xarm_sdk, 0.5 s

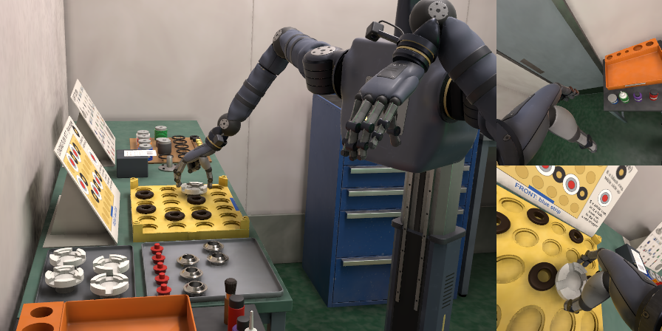R 119 -711 884, 0 0 -100, 70 -72 0, 83, tips 15 -2 124, 24 96 125, 6 96 125, -10 43 56, -22 42 51. L 468 249 1272, 0 0 -100, -100 0 0, 96, tips 15 12 123, 21 -106 124, 4 -106 125, -13 -107 122, -28 -104 102. Base. Camera 1276 875 1524, -63 -72 -28, -76 65 3
right.set_servo_cartesian([118.6, -711.2, 884.4, 180.0, 0.1, 44.3])
right.set_gripper_position(739)
right.move_thumb(15.1, -2.2, 124.0)
right.move_index(23.7, 96.3, 125.3)
right.move_middle(6.3, 96.2, 125.2)
right.move_ring(-10.1, 43.4, 55.6)
right.move_little(-22.1, 41.8, 50.6)
left.set_servo_cartesian([467.6, 249.5, 1272.3, 180.0, 0.0, -90.0])
left.set_gripper_position(850)
left.move_thumb(15.1, 12.0, 123.1)
left.move_index(21.1, -105.7, 124.2)
left.move_middle(4.0, -106.2, 125.3)
left.move_ring(-12.5, -106.9, 121.5)
left.move_little(-28.1, -104.4, 102.2)
base.move(0.0, 0.0, 0.0)

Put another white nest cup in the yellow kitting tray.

right.set_servo_cartesian([166.2, -670.4, 910.8, 179.6, -0.1, 42.9])
right.set_gripper_position(848)
right.move_thumb(15.2, -9.2, 124.0)
right.move_index(23.8, 102.2, 125.5)
right.move_middle(6.3, 103.2, 125.2)
right.move_ring(-10.0, 40.7, 63.6)
right.move_little(-21.7, 39.3, 56.4)
left.set_servo_cartesian([467.7, 249.7, 1272.2, 180.0, 0.0, -90.0])
base.move(0.1, 0.0, 0.0)
